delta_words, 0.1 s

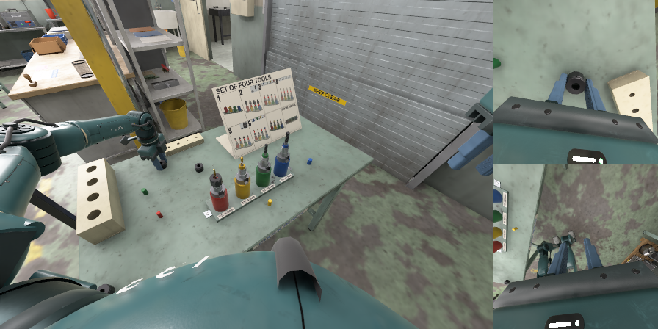R 391 215 209, 0 100 0, 95 -1 -32, 31. L -358 523 509, 0 100 0, 11 0 99, 34. Base. Head 12 46. Camera 1319, 0 72 70, 100 0 0

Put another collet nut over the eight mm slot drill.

L right 1 up 12 near 1 ccw 3 close 10 B500500500 E500500
